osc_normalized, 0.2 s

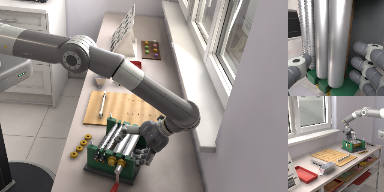R 626 136 96, -63 -11 -77, 76 13 -64, 72, tips 0 -57 176, 30 39 178, 0 38 178, -30 38 178. Base. Camera 961 -597 858, -32 78 -54, 89 44 10

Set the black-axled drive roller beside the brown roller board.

[-0.005, 0.000, -0.006, 0.000, 0.000, 0.000, 0.06, 0.000, 0.000, 0.000, 0.000, 0.000, 0.000, 0.000, 0.000, 0.000, 0.000, 0.000, 0.000, 0.000, 0.000, 0.000]
